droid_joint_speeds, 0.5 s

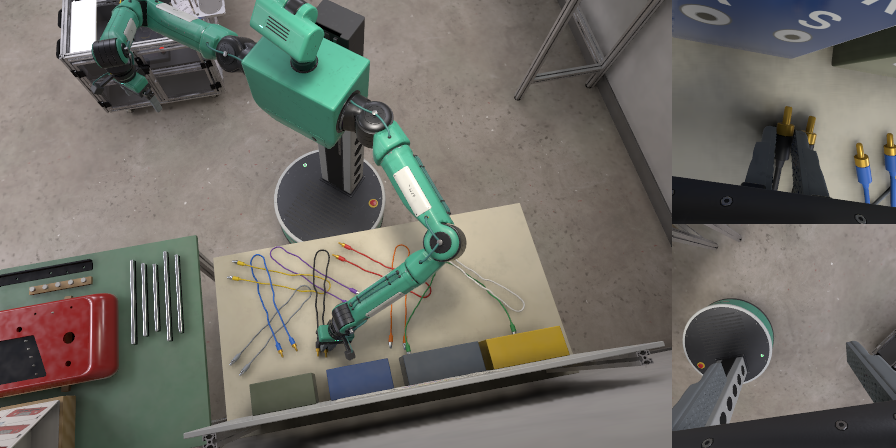R joints 47 89 -15 129 -69 115 -136, 347 -434 375, 0 0 -100, 0 -100 0, 110. L joints 86 62 -117 89 74 -34 79, 661 439 20, 45 -9 -89, 57 -74 36, 15. Torso joints 675. Base. Camera 729 568 1546, -28 -21 -94, -53 84 -3

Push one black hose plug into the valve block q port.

[0.00, 0.01, 0.00, 0.00, 0.00, 0.00, 0.00, 0.00, 0.06, -0.06, -0.04, -0.01, -0.04, -0.27, 0.01, 0.73, 0.000, 0.000, 0.000, 0.000]
